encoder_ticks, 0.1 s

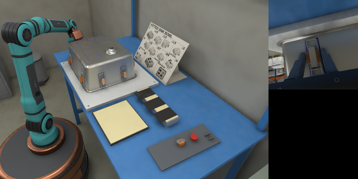R joints -33 4 107 -34 108 138, 539 163 60, -20 -76 -61, 97 -25 0, 36. Base. Camera -125 -1105 794, 54 56 -63, 71 -70 0
1678,2098,3268,1656,3277,3619,36,0,0,2048

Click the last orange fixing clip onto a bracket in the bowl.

1677,2099,3266,1656,3279,3619,36,0,0,2048
